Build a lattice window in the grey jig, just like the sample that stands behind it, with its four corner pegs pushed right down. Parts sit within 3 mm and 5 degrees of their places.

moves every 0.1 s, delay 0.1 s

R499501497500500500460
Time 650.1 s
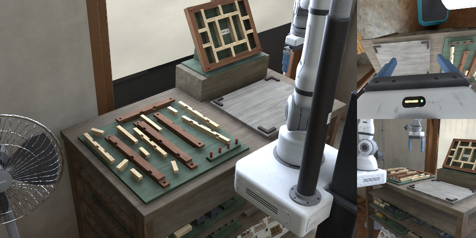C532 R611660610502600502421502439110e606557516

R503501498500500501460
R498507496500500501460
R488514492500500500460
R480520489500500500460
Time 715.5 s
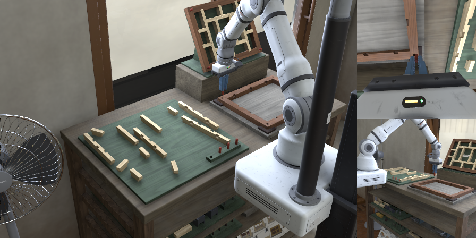C532 R553713662501600500422501437008e582589585

R506519486
R506515482
hold
hold
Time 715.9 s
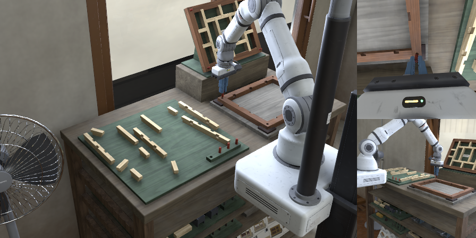C532 R553717665501600500422501438008e582593588

hold
hold
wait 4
R506510481497500499500
R506512481
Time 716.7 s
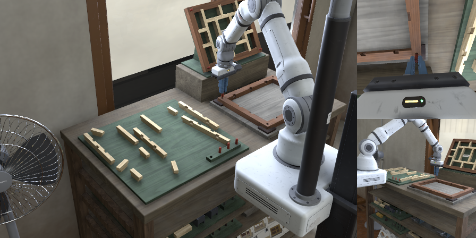C532 R553717665501600501422501438008e582593588

R506513482
R507514483
R507515483
R507515482
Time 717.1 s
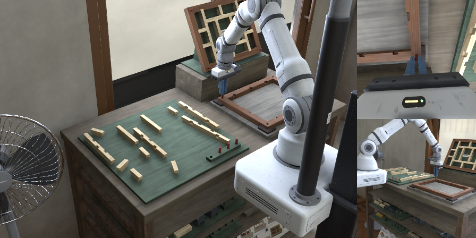C532 R553719664501600501422502438008e581593588

R506515482
R506515483
R506514483
R507515482
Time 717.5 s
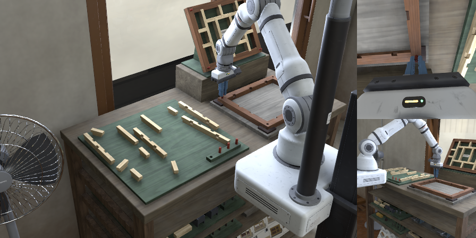C532 R553722664501600501422502438008e581594589

R507515482
R506515482
R506514483
R506513482
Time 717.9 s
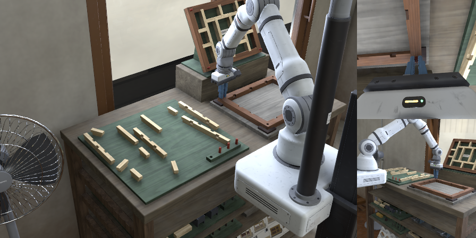C532 R553724664501600501422502438008e581596590

hold
hold
R507510482496500500515
R507510482496500500509
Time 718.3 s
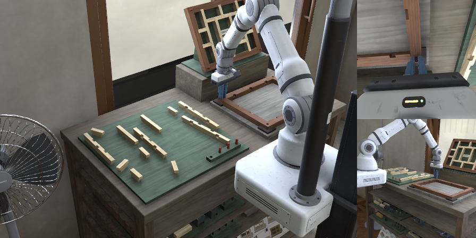C532 R553725664501600501422502438008e581596590

hold
hold
hold
hold
hold
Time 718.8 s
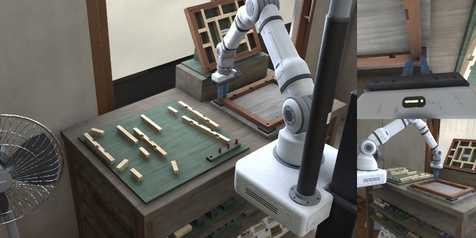C532 R553725664500600501422501438017e581596590

hold
hold
hold
R506509483
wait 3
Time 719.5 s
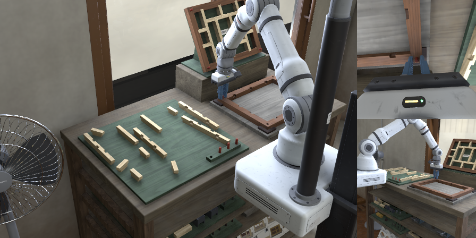C532 R553725665500600501422501438017e581596591

R506501482
R506493481496501499500
R505486472496503498500
R504486461496506498500
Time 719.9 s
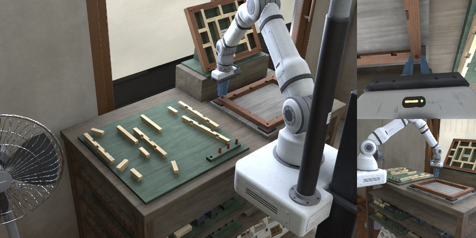C532 R553721664500600501421501439017e581595589

R503489448496510498500
R503494439496513498500
R502498435496514498500
R502500436496514499500
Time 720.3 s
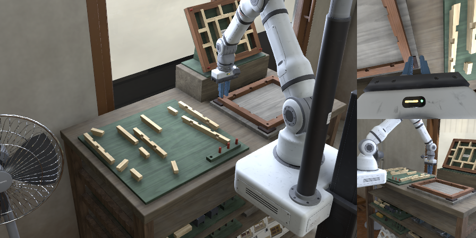C532 R552714647502600500413502451017e581584579

R501501438496514499500
R501501439496515499500
R499501440496515499500
R499501441496514500500
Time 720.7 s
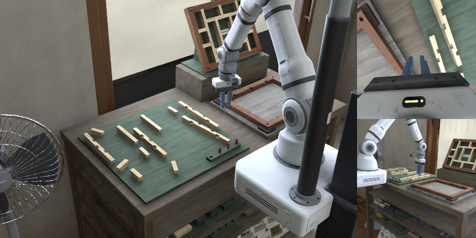C532 R552714623503600496404501471017e581576568

R499501441497514500500
R498501442497514500500
R497501443497514500500
R498503445497514500500
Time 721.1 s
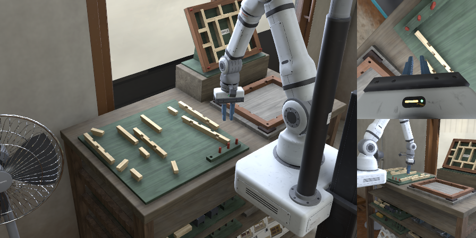C532 R551714596502600491400501494017e580570556

R498505450497513501500
R498506456498511501500
R498509467498508501500
R499512476498505500500
